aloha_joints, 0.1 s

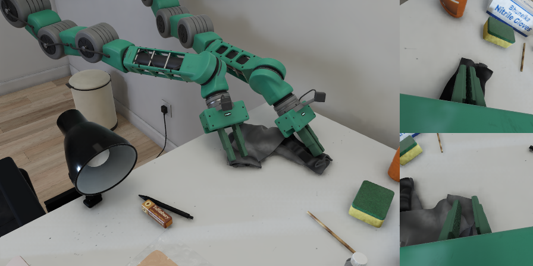R joints -29 57 27 11 132 67 24, 769 83 760, 73 -6 -68, -9 -100 -1, 24. L joints -1 56 25 13 150 53 17, 860 272 757, 75 19 -63, 34 -93 13, 5. Torso joints 93. Base. Camera 1254 -323 1290, -69 42 -58, 51 86 0
[-0.015, 0.979, 0.441, 0.227, 2.613, 0.930, 0.294, 0.05, -0.513, 0.996, 0.468, 0.196, 2.307, 1.168, 0.420, 0.23, 0.093, 0.000, 0.000, 0.000]

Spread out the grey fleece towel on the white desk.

[-0.015, 0.973, 0.447, 0.228, 2.612, 0.932, 0.293, 0.07, -0.513, 0.990, 0.472, 0.195, 2.303, 1.172, 0.416, 0.14, 0.093, 0.000, 0.000, 0.000]
